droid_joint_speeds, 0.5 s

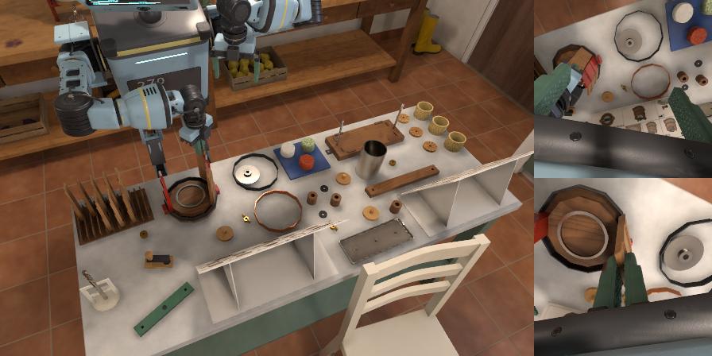R joints 117 9 -95 101 95 -85 57, 400 33 196, 0 0 -100, -57 82 0, 6. L joints 143 44 -83 113 -56 106 -134, 361 186 429, 0 0 -100, 49 87 0, 110. Torso joints 457. Base. Camera 1258 -109 1094, -57 26 -78, 39 92 3

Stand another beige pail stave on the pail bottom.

[-0.05, 0.02, -0.04, -0.03, -0.05, 0.03, -0.05, 1.00, 0.00, 0.00, 0.00, 0.00, 0.00, 0.00, 0.00, 0.00, 0.000, 0.000, 0.000, 0.000]
